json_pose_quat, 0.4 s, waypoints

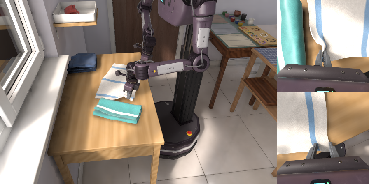R 218 -113 779, 18 -13 -97, -60 -80 0, 36. L 414 153 783, 13 -11 -99, -68 -73 0, 4. Base. Camera 707 1032 1577, -29 -72 -64, -93 37 0
{"right": {"position": [0.218, -0.113, 0.779], "rotation": [0.035, 0.943, -0.312, 0.108], "gripper": 0.036}, "left": {"position": [0.414, 0.153, 0.783], "rotation": [0.030, 0.928, -0.363, 0.079], "gripper": 0.004}, "base": [0.000, 0.000, 0.000]}

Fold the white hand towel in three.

{"right": {"position": [0.215, -0.118, 0.785], "rotation": [0.035, 0.943, -0.312, 0.106]}, "left": {"position": [0.414, 0.154, 0.783], "rotation": [0.037, 0.926, -0.366, 0.089], "gripper": 0.000}}
